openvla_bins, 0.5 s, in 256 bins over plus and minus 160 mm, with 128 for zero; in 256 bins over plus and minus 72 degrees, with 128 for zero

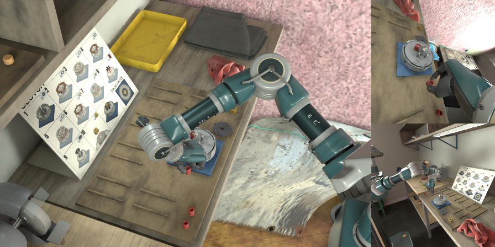R 7 126 1249, 1 68 73, 83 -41 38, 4, tips 15 32 125, 16 59 126, 7 44 67, -10 42 59, -22 41 53. Base. Camera 1084, 0 -68 -73

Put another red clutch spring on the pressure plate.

153 69 151 128 132 132 0 128 128 128 128 128 128 128 128 128 128 128 128 128 128 128 128 128 128
